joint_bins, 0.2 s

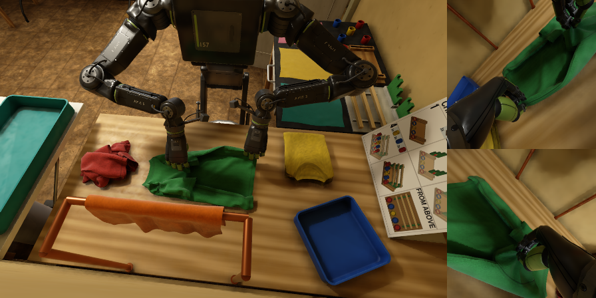R joints 61 37 -83 114 34 -78 71, 449 -90 57, -8 -1 -100, 99 14 -8, 0, tips 15 46 121, 23 56 125, 4 55 124, -12 51 121, -28 53 109. L joints 70 53 -97 130 37 -72 77, 381 152 62, -13 3 -99, -98 17 13, 0, tips 15 -45 122, 22 -58 126, 3 -55 124, -13 -50 121, -28 -52 110. Torso joints 439. Base. Camera 830 92 812, -51 -5 -86, -10 100 0

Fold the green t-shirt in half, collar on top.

132 125 131 117 142 130 119 1 128 128 128 128 128 128 128 128 128 128 128 128 128 128 128 140 122 127 111 154 133 114 0 128 128 128 128 128 128 128 128 128 128 128 128 128 128 128 128 128 128 128
